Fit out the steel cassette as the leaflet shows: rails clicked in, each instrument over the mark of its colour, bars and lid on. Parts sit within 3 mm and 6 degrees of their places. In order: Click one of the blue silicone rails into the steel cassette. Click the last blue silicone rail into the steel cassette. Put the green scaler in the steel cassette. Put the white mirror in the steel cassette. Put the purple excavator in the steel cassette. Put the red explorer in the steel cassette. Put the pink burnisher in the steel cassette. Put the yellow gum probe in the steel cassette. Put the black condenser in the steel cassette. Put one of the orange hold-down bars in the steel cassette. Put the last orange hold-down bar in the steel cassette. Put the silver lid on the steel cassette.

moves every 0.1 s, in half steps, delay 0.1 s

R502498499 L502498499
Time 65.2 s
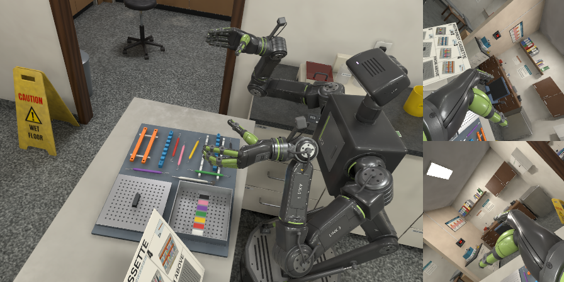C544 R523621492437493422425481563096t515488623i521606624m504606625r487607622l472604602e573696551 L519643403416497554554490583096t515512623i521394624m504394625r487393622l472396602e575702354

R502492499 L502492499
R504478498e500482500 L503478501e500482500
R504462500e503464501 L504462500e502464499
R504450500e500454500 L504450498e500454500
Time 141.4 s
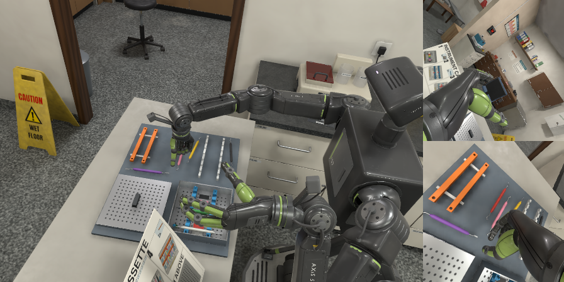C544 R487723454493589455513546588008t518514625i520539615m506535572r491533568l481534562e559667483 L510627351426497567567489573096t515512623i521394624m504394625r487393622l472396602e571692301

hold
L503498503
B505501500
B516503500
B528506500
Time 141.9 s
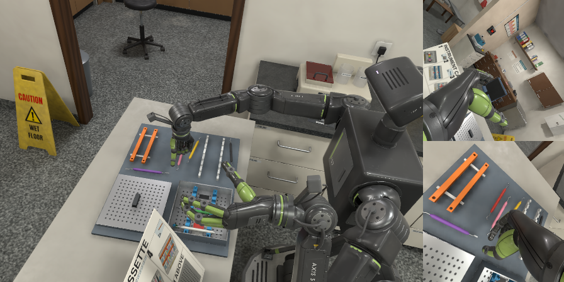C544 R487722454492589455513546588008t518514625i520539615m506535572r491533568l481534562e556667483 L510626351426497567567490573096t515512623i521394624m504394625r487393622l472396602e568692301

B537508499
B540508499
B536507499
B526505500
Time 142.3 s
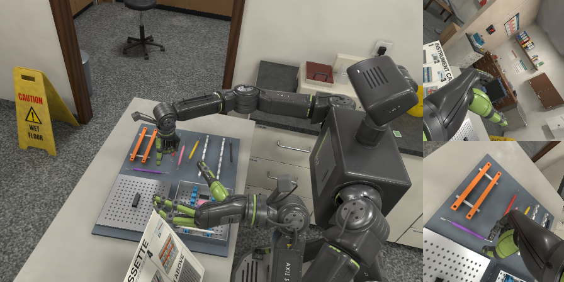C544 R469723453493589455513545588008t518514625i520539615m506535572r491533568l481534562e540667482 L491627350426497568567489573096t515512623i521394624m504394625r487393622l472396602e552692301

B512502500
hold
hold
hold
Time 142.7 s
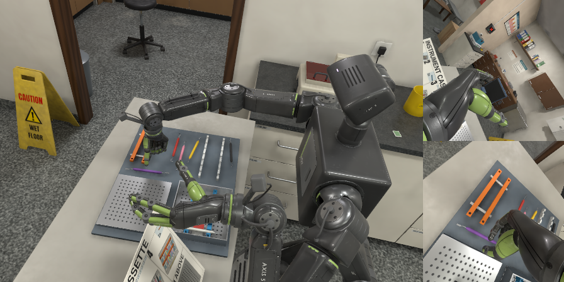C544 R465722453492589455513546588008t518514625i520539615m506535572r491533568l481534562e537667484 L488626350427497568568490573096t515512623i521394624m504394625r487393622l472396602e549692300

hold
hold
hold
hold
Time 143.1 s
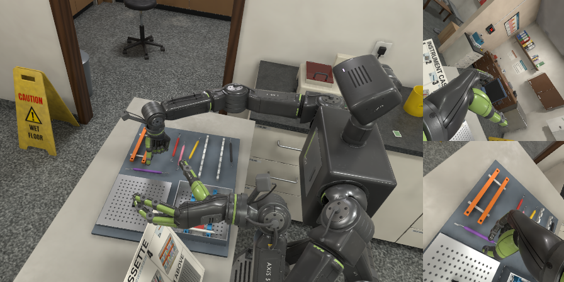C544 R465723453493589455513546588008t518514625i520539615m506535572r491533568l481534562e537667482 L487627350426497568567489573096t515512623i521394624m504394625r487393622l472396602e549692300

hold
hold
R503516501
R501536502
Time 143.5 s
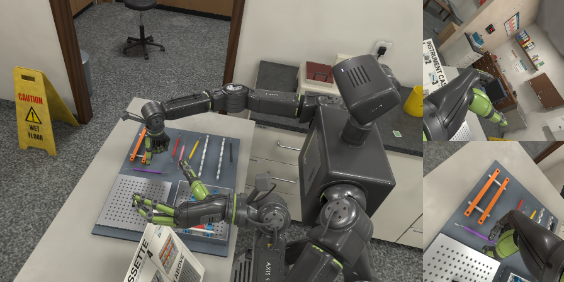C544 R465723453492589455513546588008t518514625i520539615m506535572r491533568l481534562e537668482 L488626350426497568568490573096t515512623i521394624m504394625r487393622l472396602e549692300

R503546501
R503548503
R503540503
R503528503
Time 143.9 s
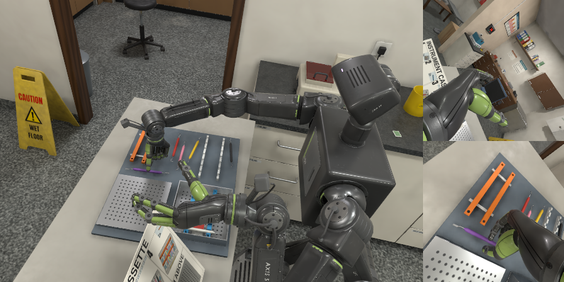C544 R465733453493589455513546588008t518514625i520539615m506535572r491533568l481534562e537673480 L487627350426497568568489573096t515512623i521394624m504394625r487393622l472396602e549692300

hold
R503502501
hold
hold
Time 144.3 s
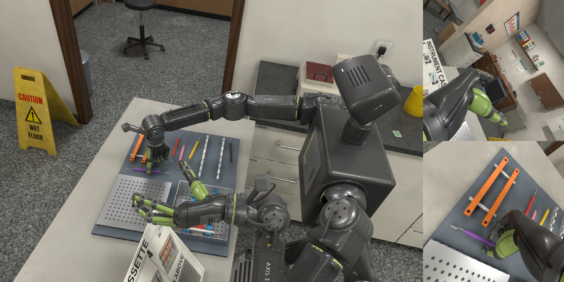C544 R465736453493589455513546588008t518514625i520539615m506535572r491533568l481534562e537674480 L487627350426497568568489573096t515512623i521394624m504394625r487393622l472396602e549692300

hold
R503500501
hold
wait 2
R505498502
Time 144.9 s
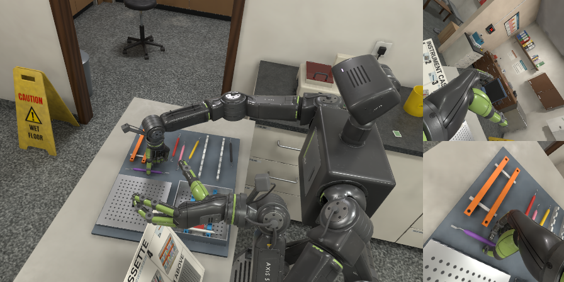C544 R465737453493589455513546588008t518514625i520539615m506535572r491533568l481534562e537674480 L487627350426497568568489573096t515512623i521394624m504394625r487393622l472396602e549692300

R505500502
hold
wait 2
Rt499508500i500497498
hold
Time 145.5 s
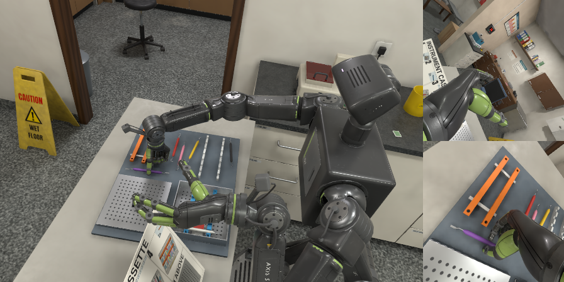C544 R465737453493589455513546588007t518515625i520539615m506535572r491533568l481534562e537674480 L487627350426497568568489573096t515512623i521394624m504394625r487393622l472396602e549692300

Rt499508500i500499499
Rt499508499i500502501
Rt498509499i500504502
Ri500504502
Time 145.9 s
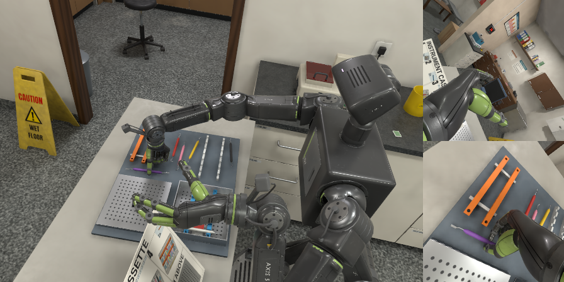C544 R465737453492589455513546588002t517520625i520539615m506535572r491533568l481534562e537674480 L487627350426497568568489573096t515512623i521394624m504394625r487393622l472396602e549692300

Ri500503502
Rt500506499i500501501
Rt501505500i500498500
hold
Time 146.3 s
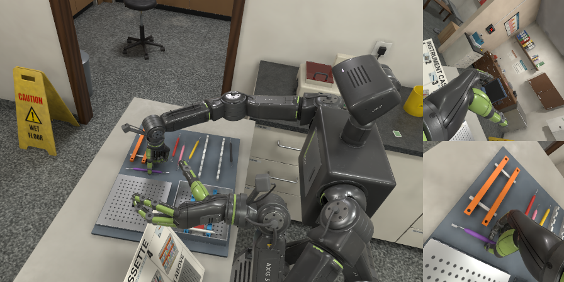C544 R465736453492589455513546588001t517522625i520541616m506535572r491533568l481534562e537674480 L487627350426497568568489573096t515512623i521394624m504394625r487393622l472396602e549692300

hold
hold
R503492501
R503484501
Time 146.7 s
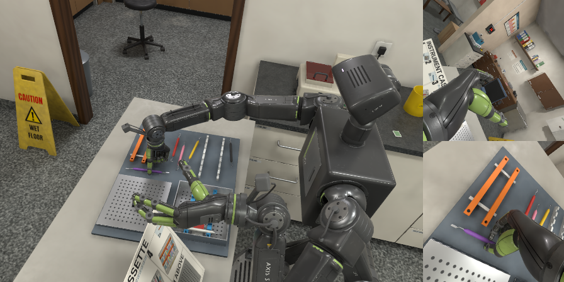C544 R465736453492589455513546588001t517522626i520540616m506535572r491533568l481534562e537674480 L487627350426497568568489573096t515512623i521394624m504394625r487393622l472396602e549692300

R503468501t502505500i500499499
R503458503
R503464503t503504499
R503476501i500497498
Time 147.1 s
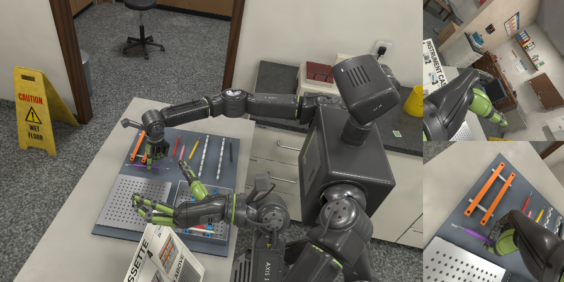C544 R465729453492589455513546588001t518523626i520541617m506535572r491533568l481534562e537671481 L487627350426497568568489573096t515512623i521394624m504394625r487393622l472396602e549692300

R503486501i500496497
hold
hold
hold
